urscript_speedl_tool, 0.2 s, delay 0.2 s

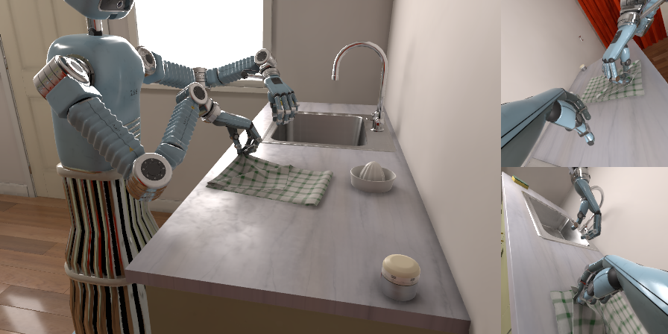R -24 406 1171, 1 100 1, 92 -1 40, 0, tips 15 78 127, 25 91 128, 6 91 128, -11 90 122, -27 93 106. L 96 352 1342, 0 100 0, -33 0 94, 34, tips 16 -64 127, 25 -114 127, 6 -114 128, -11 -115 122, -28 -118 106. Camera 466, 0 37 93, 100 0 0

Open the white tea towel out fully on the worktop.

speedl(in_tool([-0.130, -0.062, -0.117, 0.09, 0.00, -0.37]), a=5) # right
rq_move(255) # right
set_thumb([0.000, 0.000, 0.000]) # right
set_index([0.000, 0.000, 0.000]) # right
set_middle([0.000, 0.000, 0.000]) # right
set_ring([0.000, 0.000, 0.000]) # right
set_little([0.000, 0.000, 0.000]) # right
speedl(in_tool([0.103, -0.053, -0.012, -0.02, -0.01, -0.04]), a=5) # left
rq_move(174) # left
set_thumb([0.000, 0.000, 0.000]) # left
set_index([0.000, 0.000, 0.000]) # left
set_middle([0.000, 0.000, 0.000]) # left
set_ring([0.000, 0.000, 0.000]) # left
set_little([0.000, 0.000, 0.000]) # left
